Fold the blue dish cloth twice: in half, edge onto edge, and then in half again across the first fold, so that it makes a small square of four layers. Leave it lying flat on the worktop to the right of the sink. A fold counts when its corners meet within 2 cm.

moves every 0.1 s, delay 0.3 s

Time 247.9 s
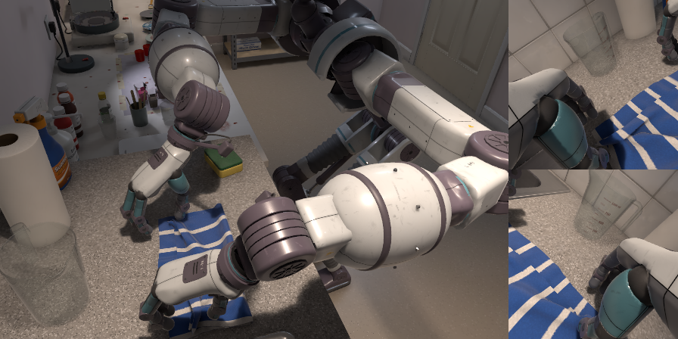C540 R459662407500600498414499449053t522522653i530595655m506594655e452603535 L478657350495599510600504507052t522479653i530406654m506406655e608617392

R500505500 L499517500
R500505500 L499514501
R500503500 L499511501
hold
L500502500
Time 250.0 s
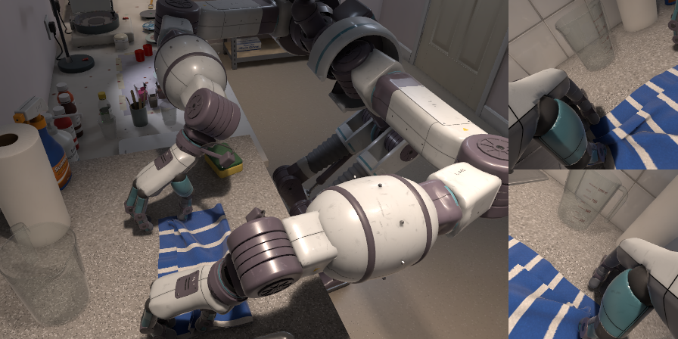C540 R459665410497600499407497465053t522522653i530595655m506594655e454606532 L475665349495599510600504507029t521470653i530418654m506421655e605618391

Lt500496500i500505500m500505500
Lt500496500i500505500m500505500
Rt500500501 Lt500496500i500505500m500505500
Lt500496500i500505500m500505500
Lt500496500i500505500m500506500
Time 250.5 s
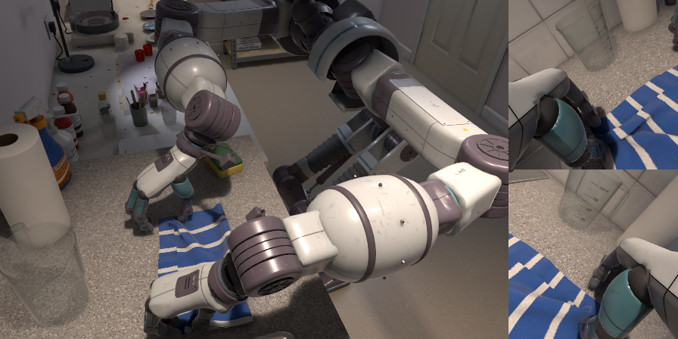C540 R459666410497600499407497464053t522522653i530595655m506594655e453607532 L475665349495599510600504507017t521464653i529424655m506429655e605619391

Lt500496500i500505500m500506500
Lt500496500i500505500
Rt499500500 Lt500496500i500505500
Lt500496500i500506499
Lt500495500
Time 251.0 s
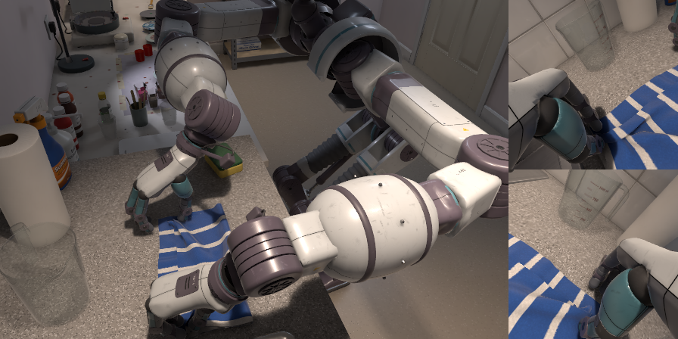C540 R459665410497600499407497464052t522522654i530595655m506594655e453607532 L475665349495599510600504507003t522458653i529432655m506437655e605619391

Lt500495500m500501500
Rt500500499 Lt500494500
Lt500497499i500502499m500501499
Rt500499499 Lt501488496i500509497m500504498
Lt503476491i499518493m501507496
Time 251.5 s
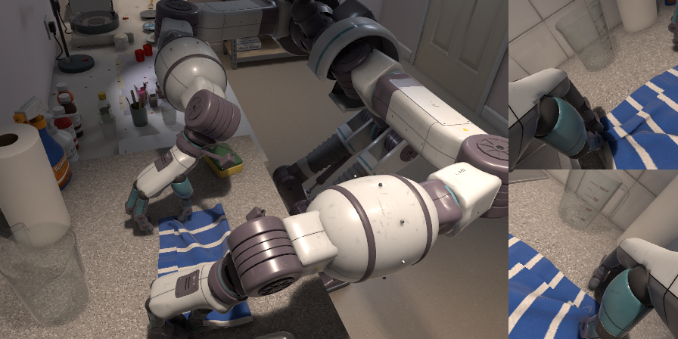C540 R459665410497600499407497464052t521522654i530595655m506594655e454607532 L475665349495599510600504507000t521455654i530436655m506439655e605619391

Lt504465485i498525489m501511494
hold
Rt500500501
Lm501508495
Lt505473487
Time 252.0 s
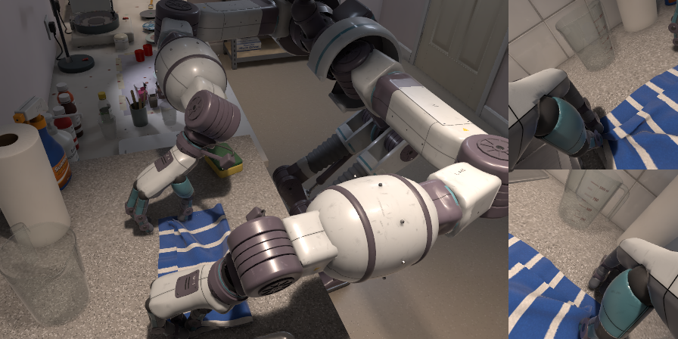C540 R459666410497600499407497464053t521521653i530595655m506594655e453607532 L475665349495599510600504507000t521453653i530437655m506442654e605619391

hold
R501501500t500503500i500496500m500496500
R502501501t500505500i500495500m500495500 Li497520490
R504501501t500505500i500495500m500495500
R504501501t500505500i500495500m500495500
R503501501t500504500i500495500m500495500
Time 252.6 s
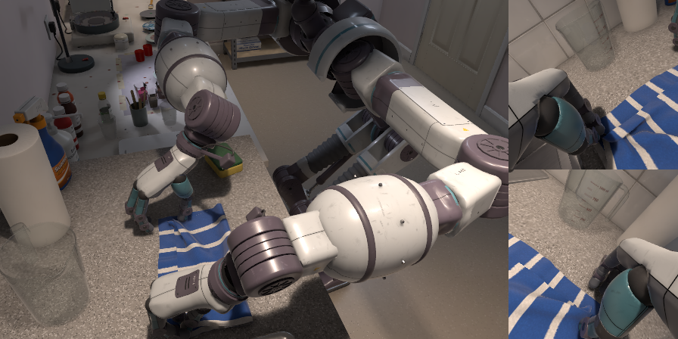C540 R459665410497600499407497464051t521522653i530594655m506594654e454607532 L475665349495599510600504507000t519446651i531440654m505443653e605619391

R503500501t500504500i500495500m500495500
R503500501t500504500i500495500m500495500
R503501501t500504500i500495500m500495500
R503501501t500504500i500495500m500495500
R503500501t500504500i500495500m500495500
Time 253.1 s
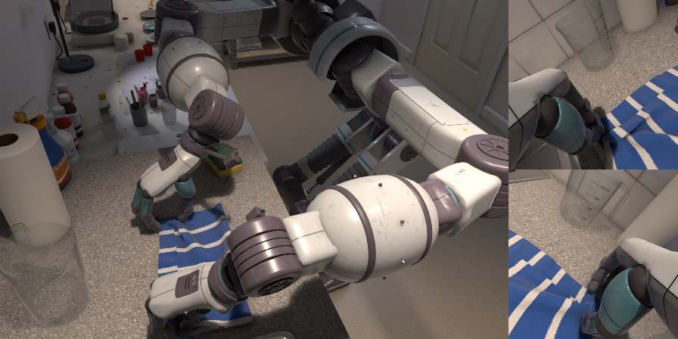C540 R461665411497600499407497464036t521530653i530586655m506585654e453607532 L475665349495599510600504507000t519446651i531439654m505443653e605619391

R504500501t500504500i500495500m500495500
R504500502t500504500i500495500m500495500
R503500502t500504500i500495500m500495500
R502500501t500504500i500495500m500495500
R502500501t500504500i500495500m500495500
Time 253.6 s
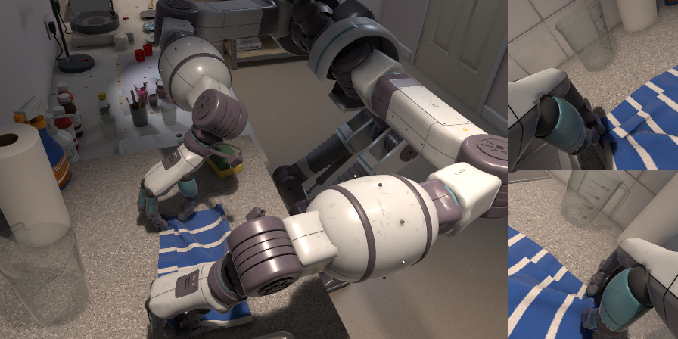C540 R463665411497600499407497464022t521536653i530578655m506578655e453606532 L475665349495599510600504507000t519446651i531439654m505443653e605619391

R502500500t500505500i500494500m500495500
R501500500t500505500i500494500m500495500
R501500500t500505500i500494500m500495500
Rt500505500i500494500m500494500
Rt500505500i500494499m500494500
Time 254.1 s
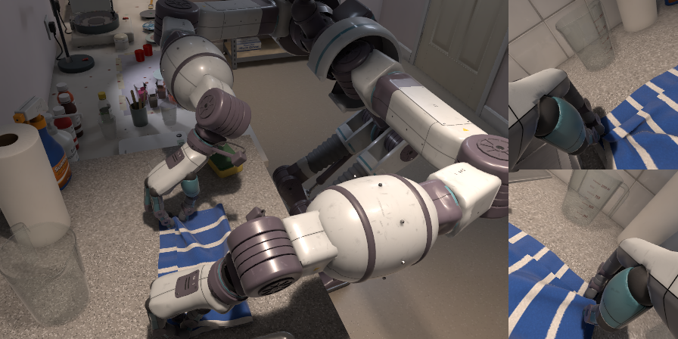C540 R464665412497600499407497464008t522542653i530570655m506570655e453606532 L475665349495599510600504507000t519446651i531439654m505443653e605619391

Rt500506500i500494499m500495500
Rt500507499
Rt500509497i500491497m500497498
Rt502522492i499483493m501493496
R500501500t504533486i498475489m501489494
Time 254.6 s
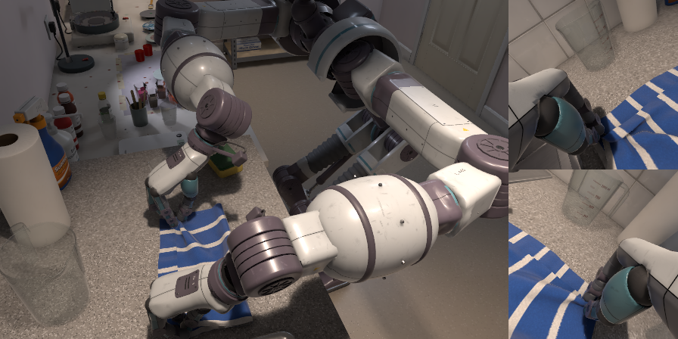C540 R464665412497600499407497464000t522546654i530565656m506562655e453606532 L475665349495599510600504507000t519446651i531439654m505443653e605619391

Rt504536484i497474488m501489494
Rm501491495
hold
hold
hold
hold
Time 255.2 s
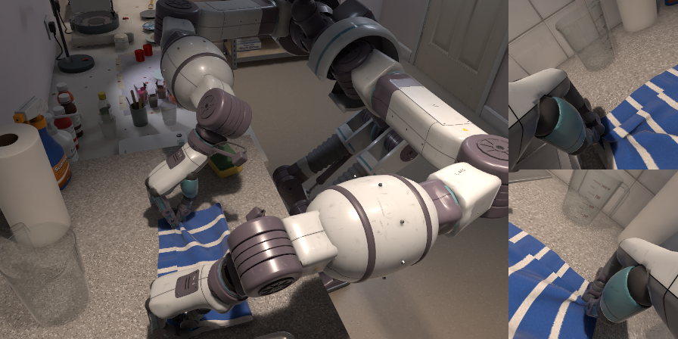C540 R465665412497600499407497464000t521549654i531564655m506554651e453606532 L475665349495599510600504507000t519446651i531439654m505443653e605619391

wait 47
R499497500 L499498500
R498494501 L498495499
R494493502 L495494498
R491494503 L493495497
R488496503 L492497497500500499500
R488497503 L492499497
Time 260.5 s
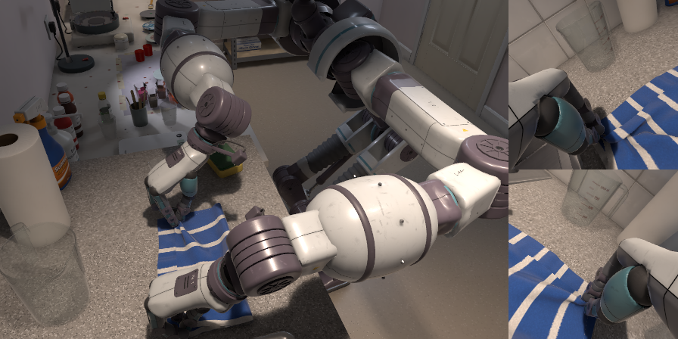C540 R464664412497600499407497464000t521549654i531564655m507554651e453605532 L474664349495599510600504507000t519446651i531439654m505443653e605619391

R490499502 L492500497
R493499502 L494500497t503500500i499500499m501495501
R496500501 L497500499t502502500i500498499m500494501
L499500500i500499500m500494502
Lt501498498i500503498m499497501
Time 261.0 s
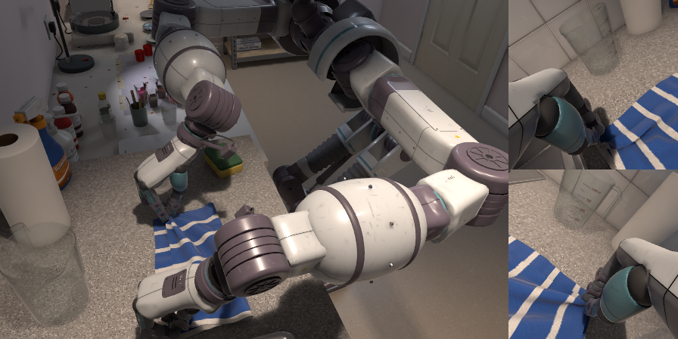C540 R459662413497600499407497464000t521549654i531564655m507554651e452604535 L471662348496599510600503507000t519446651i531439654m505443653e600622389

Lt500504500i500500501m499496502
Li500499500
hold
Lm501500500
Lt502491497i500506497m501504498
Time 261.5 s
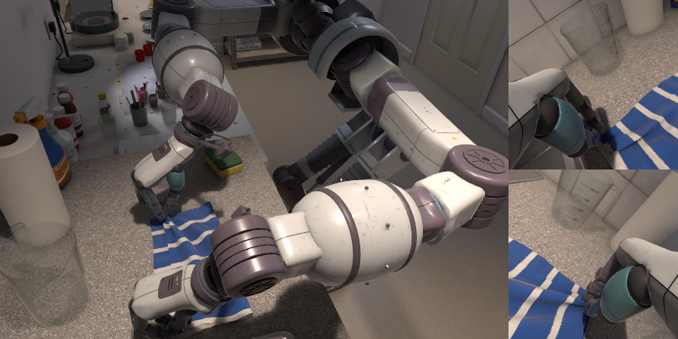C540 R458662414497600499407497464000t521549654i531564655m507554651e451604535 L470662347496599510600503507000t519447650i531437654m504437654e599623389

L500500500t504479492i499514494m501508496
Lt505473488i498519491m501510495
Lt503481492i498513495m501506497
Lt503490496i500508497m501503499
Lt504497499i506504499m501501500
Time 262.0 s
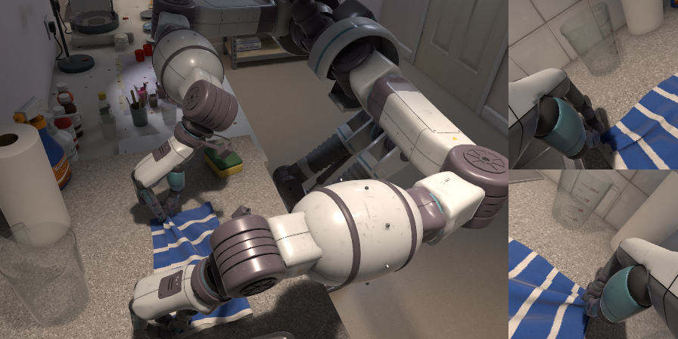C540 R458662414497600499407497464000t521549654i531564655m507554651e451604535 L470662347496599510600503507000t519447650i532437654m505437654e599623389

Lt501505501i501498501m500498501
Lt500506501i500497501
hold
hold
Lt502489496i499508497m501504498
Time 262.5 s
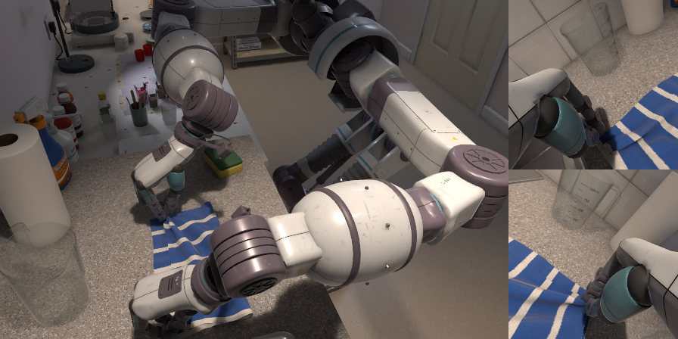C540 R458662414497600499407497464000t521549654i531564655m507554651e451604535 L470662347496599510600503507000t519446650i532437654m505437654e599623389

Lt504476491i498516493m501508496
Lt505473489i497519491m501510495
Lt503481492i498514494m501507497
Lt502491496i497507497m501504498
Lt501500499i497500500m501501499
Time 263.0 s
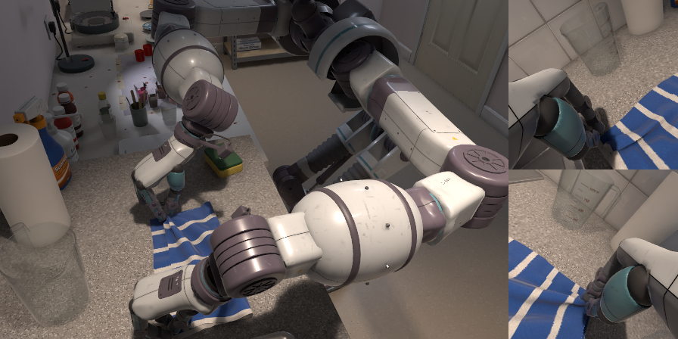C540 R458662414497600499407497464000t521549654i531564655m507554651e451604535 L470662347496599510600503507000t519446649i532438654m505437654e599623389

Lt500507502i497496502m500499500
Lt500509503i499495502m500498501
Lt500509503
Lt500508502i501496501
hold
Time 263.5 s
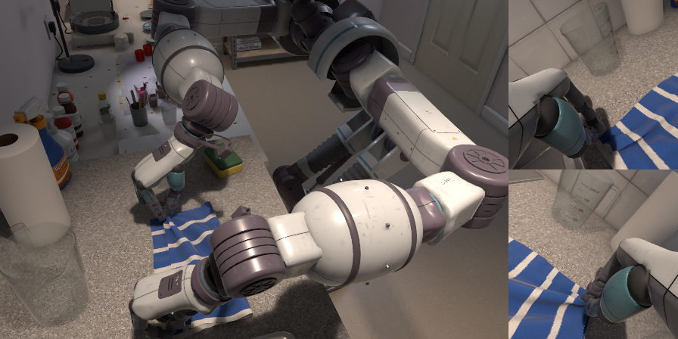C540 R458662414497600499407497464000t521549654i531564655m507554651e451604535 L470662347496599510600503507000t519443648i533439654m505437654e599623389

Lt501500500i500501500
Lt502486496i498510496m501505497
Lt504474490i497518492m501509495
Lt504473489i496518491m501509495
Lt503483493i498511495m501506497
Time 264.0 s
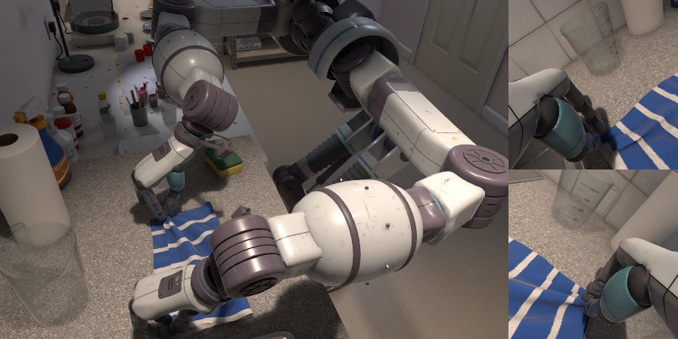C540 R458662414497600499407497464000t521549654i531564655m507554651e451604535 L470662347496599510600503507000t519451650i533434655m505436655e599623389

Lt502493497i498504498m501503498
Lt502501500i500501500m501501500
Lt500508502i499495502m500499501
Lt500508502m500499501
hold
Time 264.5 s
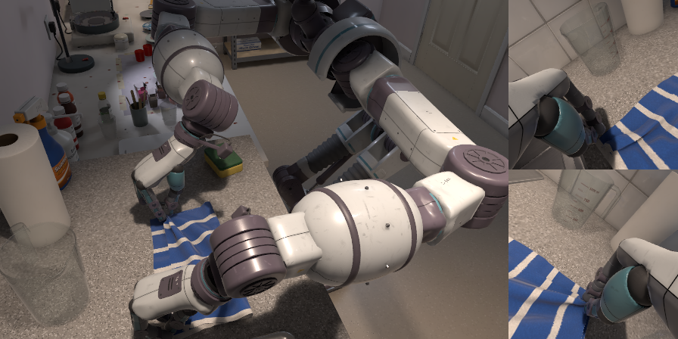C540 R458662414497600499407497464000t521549654i531564655m507554651e451604535 L470662347496599510600503507000t519442649i533440653m505437654e599623389

hold
Lt501494498i499505498m500502498
Lt503481493i498513494m501507496
Lt505471488i497519490m501510494
Lt504478491i498514493m501507496
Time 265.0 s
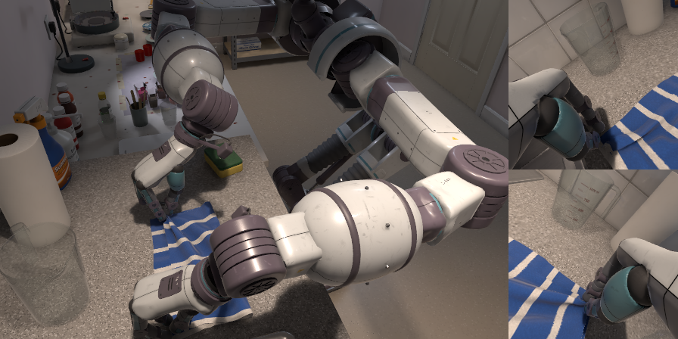C540 R458662414497600499407497464000t521549654i531564655m507554651e451604535 L470662347496599510600503507000t519450651i532435655m505435655e599623389

Lt504487495i500509496m501505498
Lt504495498i504506498m501502499
Lt501503501i499499501m501500501
Lt500507502i499496502m500499501
hold
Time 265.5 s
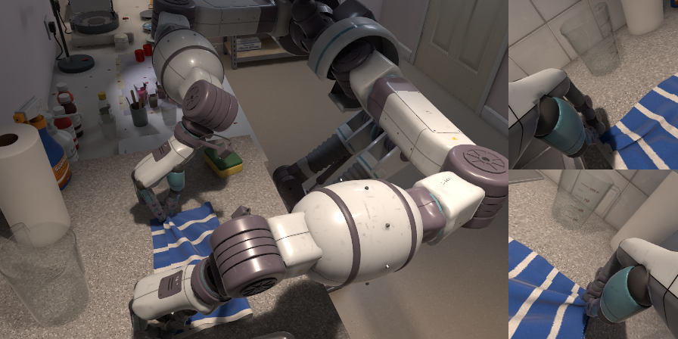C540 R458662414497600499407497464000t521549654i531564655m507553651e451604535 L470662347496599510600503507000t519443649i533439653m504437654e599623389

hold
Lt501500500i500501499
Lt503487496i499510496m501504498
Lt504475490i498517492m502508495
Lt505473488i497519491m502510494
Lt503480491i497513494m501507496
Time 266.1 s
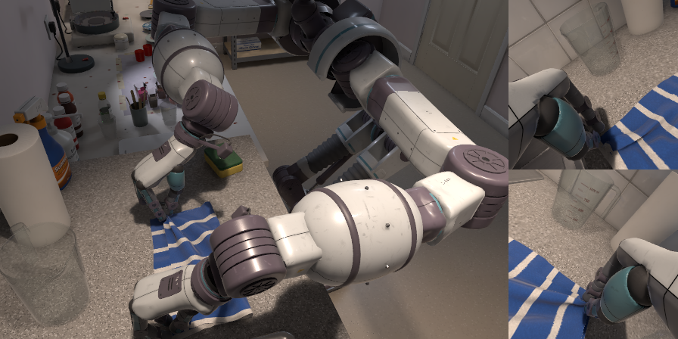C540 R458662414497600499407497464000t521549654i531564655m507553651e451604535 L470662347496599510600503507000t519450651i532435655m504436655e599623389

Lt503490496i498507497m500505498
Lt503497498i502504498m500503499
Lt501505501i499498501m500500501
Lt500508502i499496502m500499501
Li500496502
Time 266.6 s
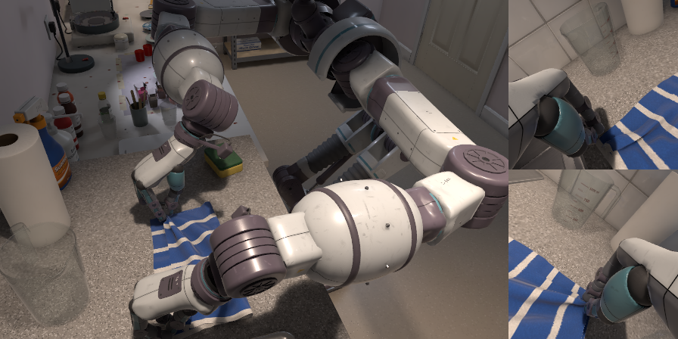C540 R458662414497600499407497464000t521549654i531564655m507553651e451604535 L470662347496599510600503507000t518443649i533439653m505436654e599623389

Lm500499500
Lt501496499i500504498m500502499
Lt503482493i499513494m501506496
Lt505471488i497520490m501510495
Lt504476490i498515493m501508496
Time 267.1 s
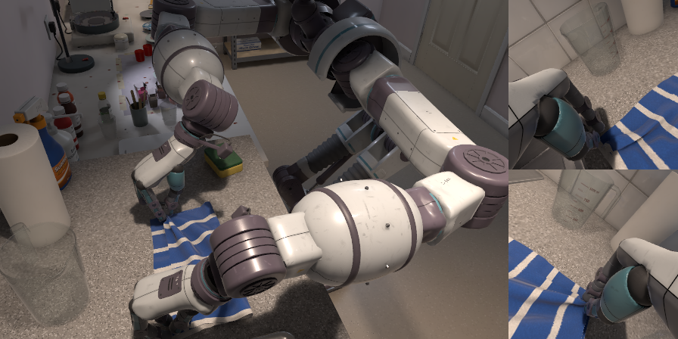C540 R458662414497600499407497464000t521549654i531564655m507553651e451604535 L470662347496599510600503507000t518450651i532435655m504435655e599623389

Lt504485494i499510496m501505498
Lt504492496i502507497m501503498
L500496500t501503500i497497501m501499500
L500492500t500521503i500483503m499485501
L501492502t500533505i501468505m500476502
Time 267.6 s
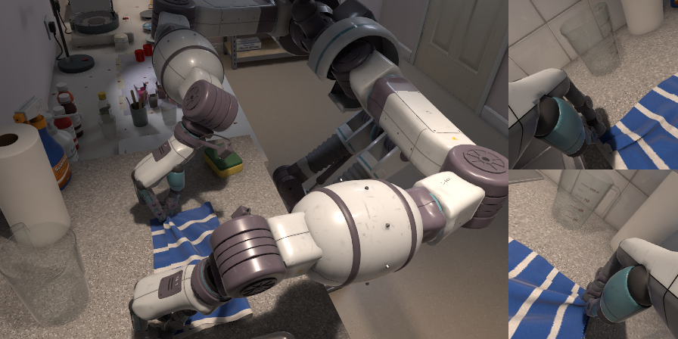C540 R458662414497600499407497464000t521549654i531564655m507553651e451604535 L470662347496599510600503507000t519440648i535443652m504437654e599623389

L502496504499500500500t500535504i502468504m500475501
L503499505498499500500t500523502i501479501m501483500
L504500505i498492499
L504500505499499500500t502503501m501497500
L503500504499499500500i497500499m501500500
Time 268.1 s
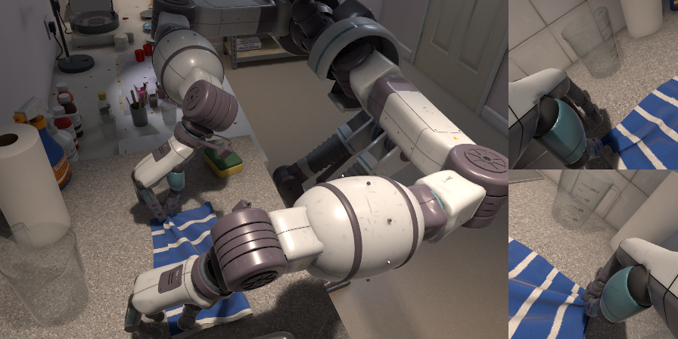C540 R458662414497600499407497464000t521549654i531564655m507553651e451604535 L470660348496599510600503507032t518468652i534415657m504415656e599622389

L503500504
L503500505498500500500t501499500
L503500505t501499500
L503500505499499500500
L503499505499499500500t501498500i499501499m501501499
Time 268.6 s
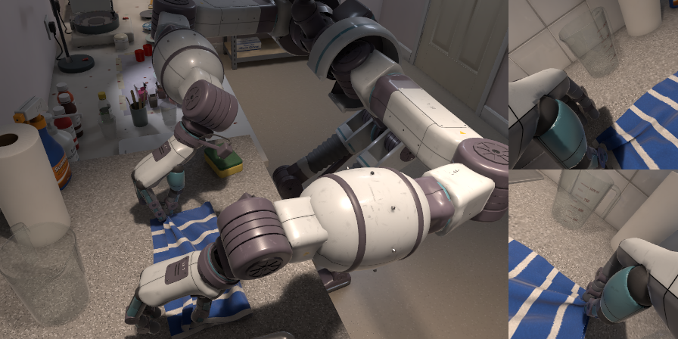C540 R458662414497600499407497464000t521549654i531564655m507553651e451604535 L472660351496600507600504509049t520477653i531408655m505408655e603620390

L504499505
L503500505499500499500t501499501
L503500504498499499500
L502502503
L501506502
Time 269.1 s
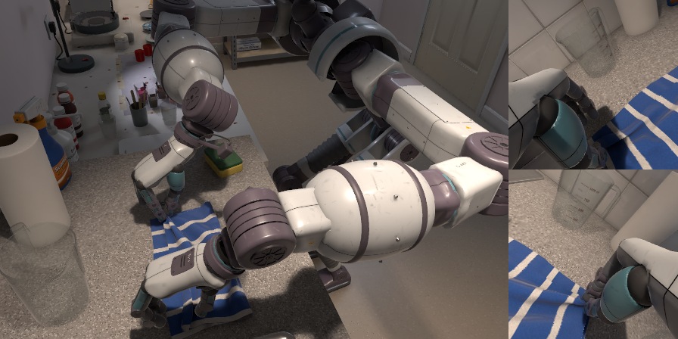C540 R458662414497600499407497464000t521549654i531564655m507553651e451604535 L474660353496600505599504510046t521476653i530409655m506409654e607617391

L500509500
L500511499
L500511500
L500509500
L500505500
